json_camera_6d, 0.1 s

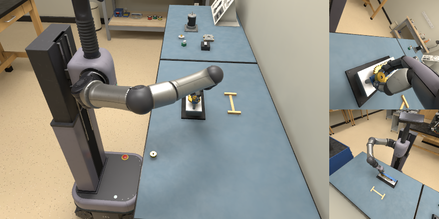R 134 -50 1064, 0 75 66, -31 -63 71, 18, tips 14 24 104, 20 55 105, 6 54 104, -9 36 47. Base. Camera 770, 0 -75 -66
{"arm": {"position": [0.134, -0.050, 1.064], "rotation": [-0.950, 0.205, -0.237, -0.313, -0.629, 0.711], "gripper": 0.018, "thumb": [0.014, 0.024, 0.104], "index": [0.020, 0.055, 0.105], "middle": [0.006, 0.054, 0.104], "ring": [-0.009, 0.036, 0.047]}, "base": [0.000, 0.000, 0.000]}

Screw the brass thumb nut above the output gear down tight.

{"arm": {"position": [0.134, -0.051, 1.064], "rotation": [-0.950, 0.206, -0.234, -0.312, -0.631, 0.710], "gripper": 0.004, "thumb": [0.014, 0.032, 0.101], "index": [0.019, 0.049, 0.104], "middle": [0.005, 0.049, 0.103], "ring": [-0.009, 0.036, 0.047]}, "base": [0.000, 0.000, 0.000]}
